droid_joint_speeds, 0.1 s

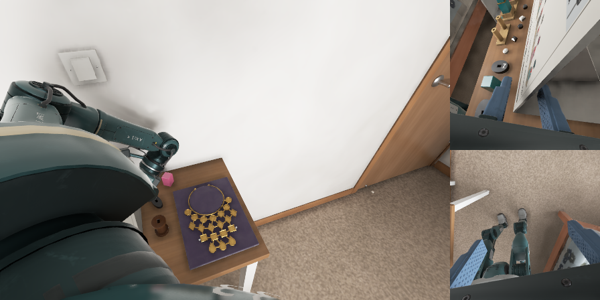R joints -21 137 35 115 -48 77 -137, 373 -242 463, 0 0 -100, 0 -100 0, 110. L joints 58 79 -102 87 -88 99 -33, 167 515 135, -80 4 -60, 41 76 -50, 36. Torso joints 498. Base. Head 42 42. Camera 92 56 672, 55 50 -67, 67 -74 0

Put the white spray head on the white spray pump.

[0.00, 0.00, 0.00, 0.00, 0.00, 0.00, 0.00, 0.00, 0.00, 0.00, 0.00, -0.01, 0.01, 0.00, 0.00, 1.00, 0.000, 0.000, 0.000, 0.00, 0.00, 0.00]
